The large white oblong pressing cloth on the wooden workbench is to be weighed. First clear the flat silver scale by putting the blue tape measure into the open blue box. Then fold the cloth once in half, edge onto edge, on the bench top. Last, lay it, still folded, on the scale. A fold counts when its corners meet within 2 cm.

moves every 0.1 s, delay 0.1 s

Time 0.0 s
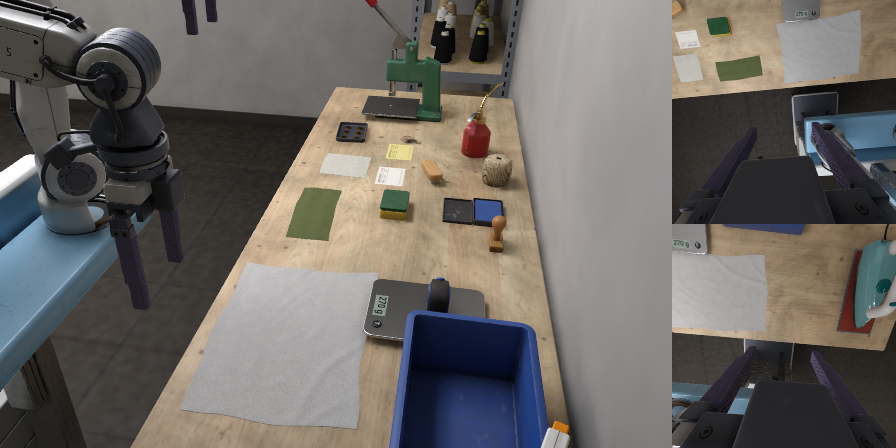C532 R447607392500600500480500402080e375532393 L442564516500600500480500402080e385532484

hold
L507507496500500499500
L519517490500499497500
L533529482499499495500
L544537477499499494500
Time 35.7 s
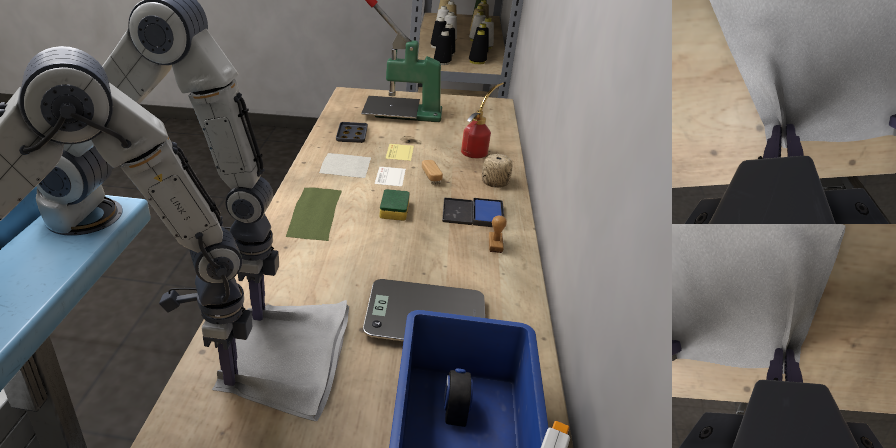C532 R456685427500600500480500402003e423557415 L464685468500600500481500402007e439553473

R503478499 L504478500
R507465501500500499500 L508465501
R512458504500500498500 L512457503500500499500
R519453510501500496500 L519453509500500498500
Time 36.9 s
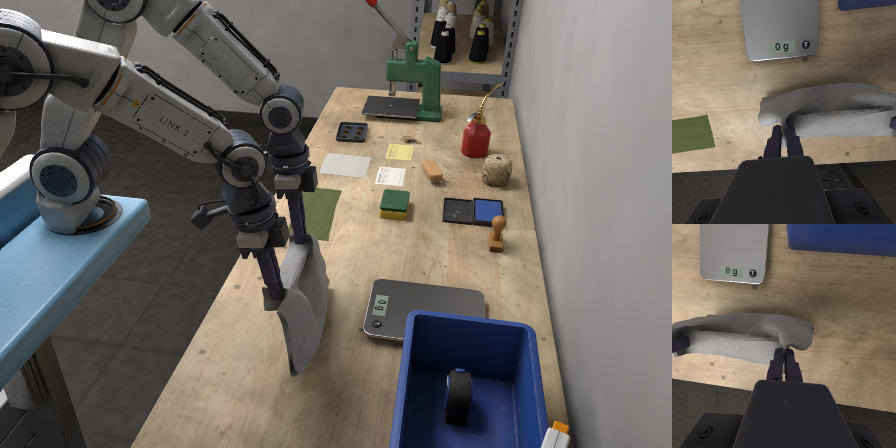C532 R478649441518598507482510402003e410546412 L486649481510599500481502402007e422540483

R553464535506499487500 L553464535502500491500
R555468536507499487500 L556468536502500490500
R555471536507500486500 L555471536503500490500
R549476532507500488500 L549476532502500491500
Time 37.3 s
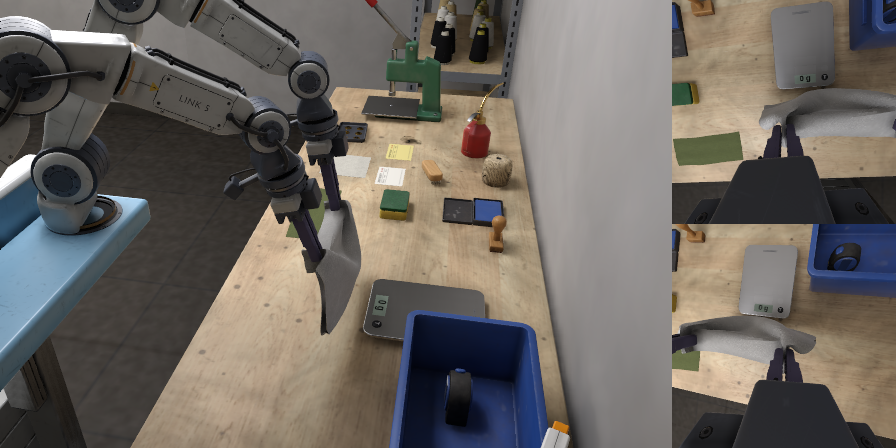C532 R495638452530594513485518403003e413549414 L503638492520598501481505402007e424542486

R540481526506500490500 L540481526502500492500
R525488516504500493500 L526488516
R513493508
R505497503
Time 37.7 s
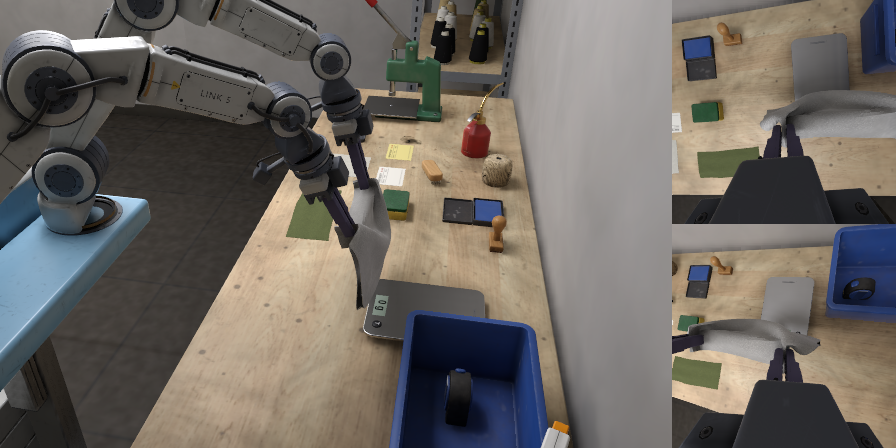C532 R507632459540590518487525404003e418554417 L515632499527596503482508402007e429545489

hold
hold
L500500500
hold
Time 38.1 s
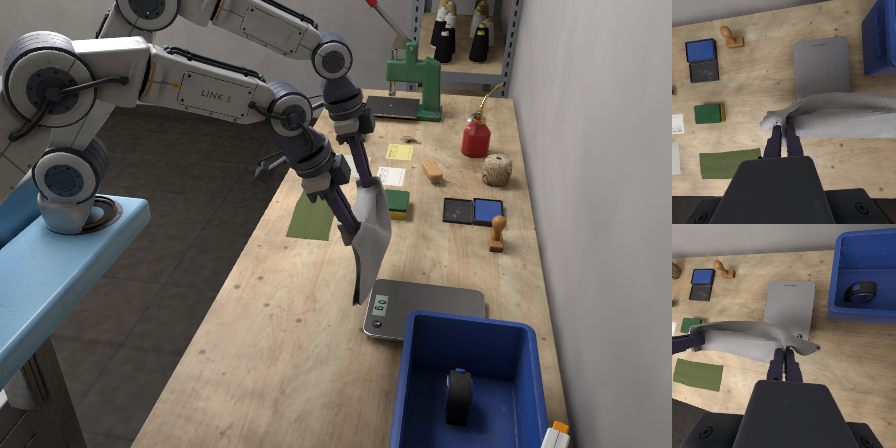C532 R507632460541589519487526404003e418554418 L515632500528596503482508402007e429545490

hold
hold
hold
hold
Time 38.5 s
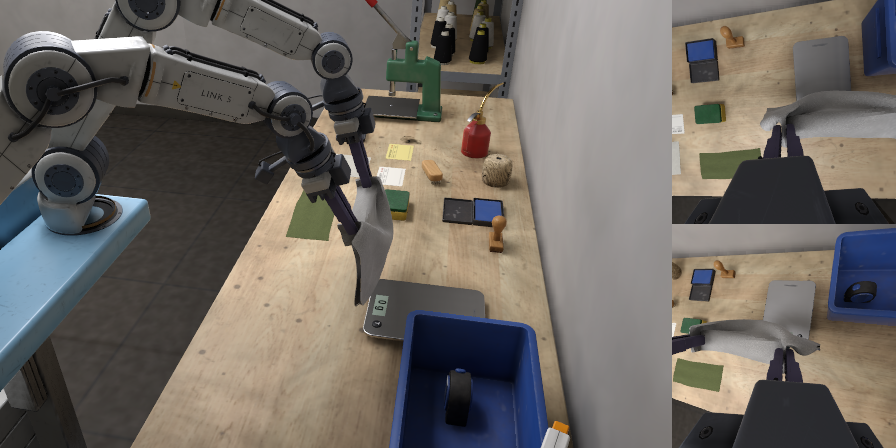C532 R507632460541589519487526404003e418554418 L515632500528596503482508402007e429545490

hold
hold
hold
hold
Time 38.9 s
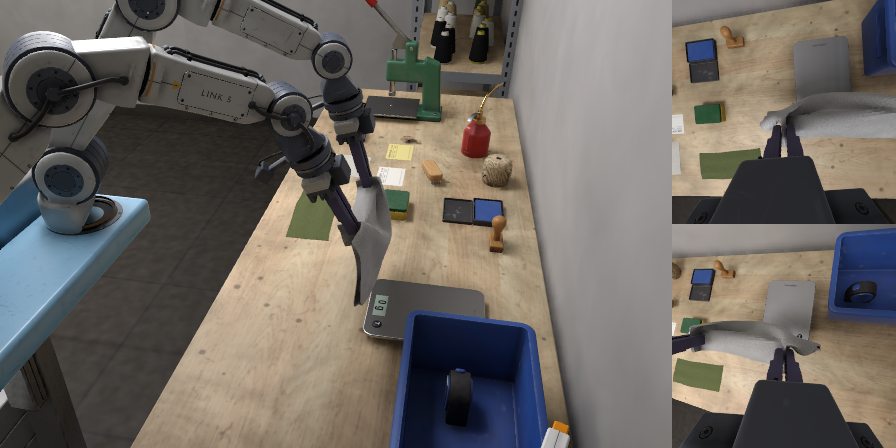C532 R507632460541589519487526404003e418554418 L515632500528596503482508402007e429545490

hold
hold
hold
hold
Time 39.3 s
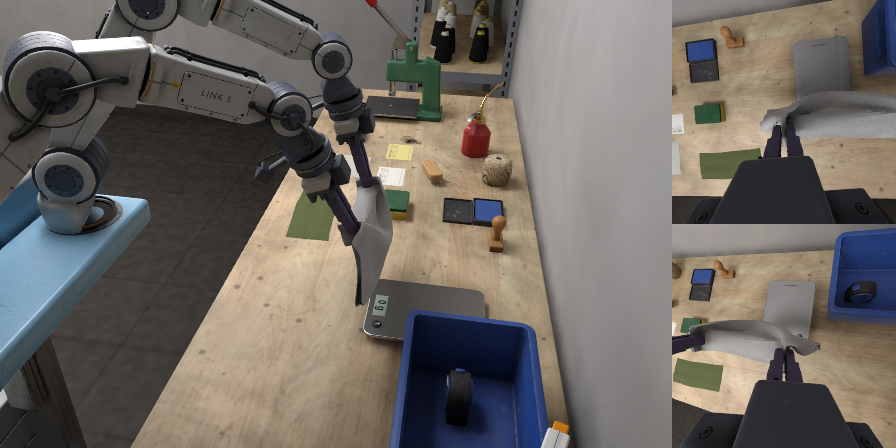C532 R507632460541589519487526404003e418554418 L515632500528596503482508402007e429545490

hold
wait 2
R513499497501500497500 L513500498500500497500
R527499494502500493500 L527499495500499494500
R547500490503501488500 L546500491500499491500
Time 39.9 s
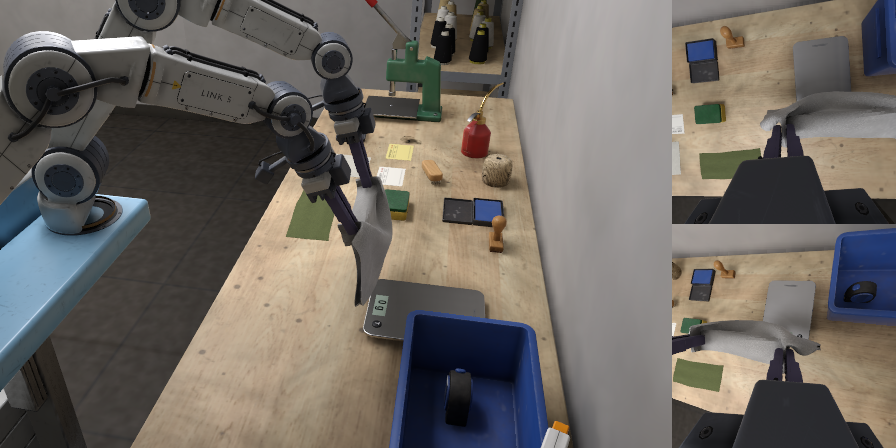C532 R508632460541589519487526404003e418554418 L516632500528596503482508402007e430545490

R561501487503501484500 L560499488500500488500
R570500485503501481500 L569500486500500486500
R575501484504501479500 L574502485500500484500
R576503484504502479500 L575504485499500484500
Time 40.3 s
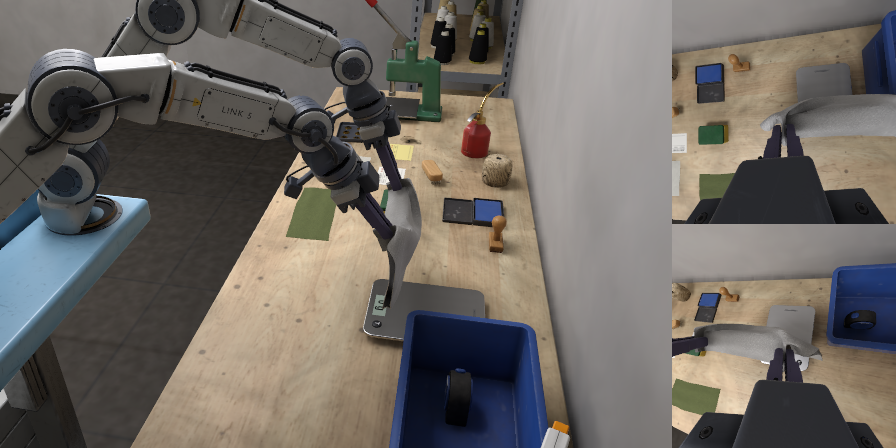C532 R524632456553582521491530405003e425560417 L532632496538592503484510402007e438551489

R576507484503502478500 L576507485499500484500
R576510484503502478500 L576510485499500484500
R574513484502502479500 L574513485499500485500
R565516485502502483500 L564517487499500488500
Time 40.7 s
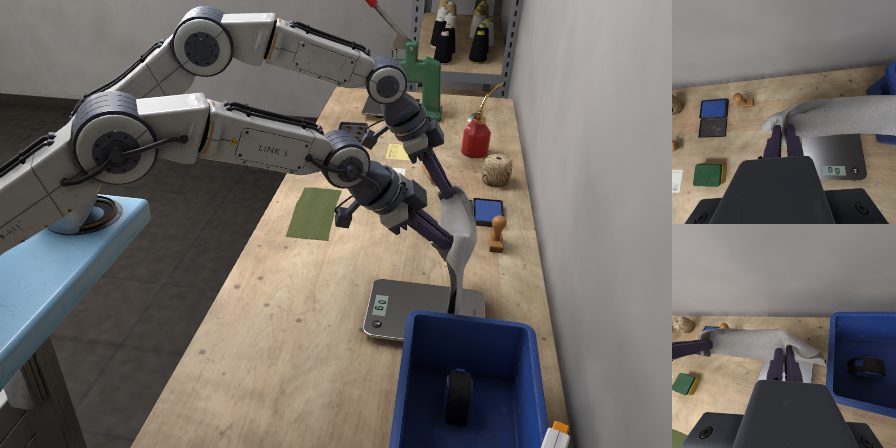C532 R548634451570567522496535406003e435573415 L556633492553585502485512402007e450564487

R550521488500502489500 L550521489
R521526493499501500500 L522526494500501502500
R494530499497500511500 L495530500500500510500
R474533503496499519500 L474533504500500517500
